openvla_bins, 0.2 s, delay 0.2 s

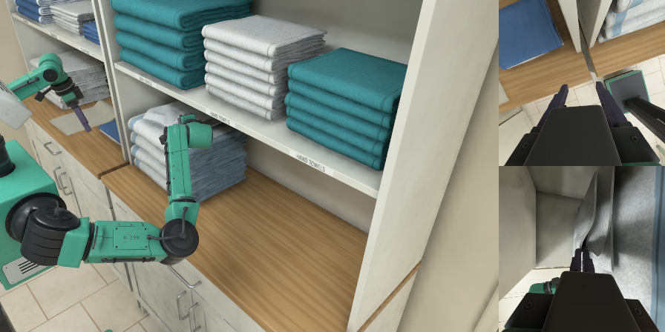R -217 -141 1236, -36 -27 89, 13 93 34, 2. L -575 -146 1365, 22 75 63, 48 48 -74, 55. Camera 810, 0 -84 -55

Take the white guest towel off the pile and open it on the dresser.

128 128 128 128 128 128 5 128 128 128 128 128 128 175
